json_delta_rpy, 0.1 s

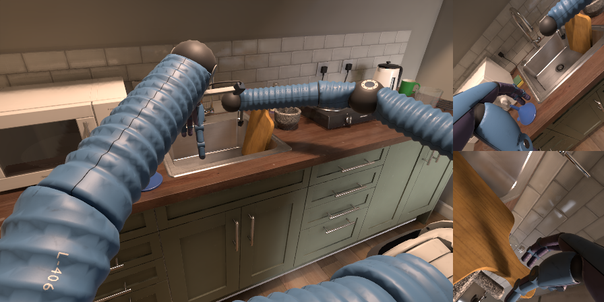R 941 15 331, -3 -99 -14, 100 -3 -1, 60, tips 15 4 143, 24 79 143, 6 79 142, -9 31 70. L 518 477 403, 0 0 -100, -100 0 0, 116, tips 15 27 139, 24 -111 142, 6 -111 142, -9 -31 71. Camera -56 623 711, 80 -33 -49, -38 -92 -1

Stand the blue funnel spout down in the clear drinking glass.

{"right": {"position": {"x": -0.1, "y": 3.1, "z": 1.0}, "grip": 0.43, "thumb": {"thumb_x": 0.0, "thumb_y": 1.3, "thumb_z": 0.0}, "index": {"index_x": 0.0, "index_y": -2.1, "index_z": 0.0}, "middle": {"middle_x": 0.0, "middle_y": -1.0, "middle_z": 0.0}}, "left": {"position": {"x": -0.7, "y": 2.3, "z": 0.1}, "rotation": {"roll": -0.8, "pitch": -0.8, "yaw": 0.0}, "grip": 0.96, "thumb": {"thumb_x": 0.0, "thumb_y": -4.0, "thumb_z": 1.0}, "index": {"index_x": 0.0, "index_y": 3.0, "index_z": 0.0}, "middle": {"middle_x": 0.0, "middle_y": 3.0, "middle_z": 0.0}}}
